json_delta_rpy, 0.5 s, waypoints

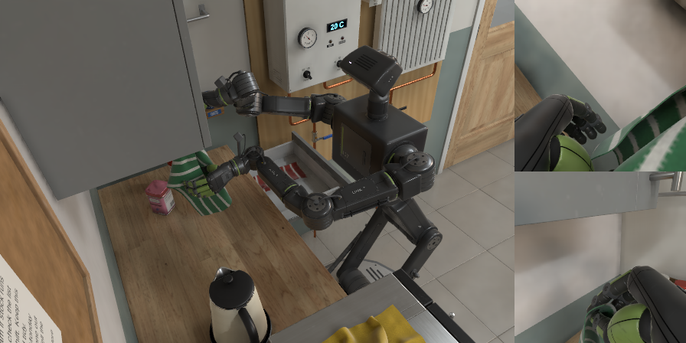R 611 -175 1376, 70 11 -71, 43 -85 29, 0, tips 18 51 120, 25 58 126, 4 49 123, -13 49 122, -28 51 109. L 636 -154 1193, 79 -59 -15, -60 -80 -1, 46, tips 15 -16 125, 21 -77 125, 4 -78 125, -13 -78 122, -27 -80 109. Base. Camera 803 876 2002, -28 -73 -62, -90 43 -9

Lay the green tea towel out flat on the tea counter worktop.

{"right": {"position": {"x": 0.1, "y": 0.0, "z": 0.0}, "thumb": {"thumb_x": 0.7, "thumb_y": 20.6, "thumb_z": -12.4}, "index": {"index_x": -5.4, "index_y": -21.5, "index_z": -9.3}, "middle": {"middle_x": -0.2, "middle_y": -2.8, "middle_z": -2.4}, "ring": {"ring_x": 0.0, "ring_y": -0.1, "ring_z": 0.0}, "little": {"little_x": -0.3, "little_y": 0.6, "little_z": 0.0}}, "left": {"position": {"x": -3.1, "y": 0.3, "z": 0.1}, "grip": 0.33, "thumb": {"thumb_x": 0.5, "thumb_y": -9.8, "thumb_z": -1.0}, "index": {"index_x": 0.0, "index_y": 5.6, "index_z": -0.5}, "middle": {"middle_x": 0.0, "middle_y": 4.1, "middle_z": -0.5}, "ring": {"ring_x": 0.0, "ring_y": 6.0, "ring_z": 0.0}, "little": {"little_x": 0.0, "little_y": 6.0, "little_z": 0.0}}}
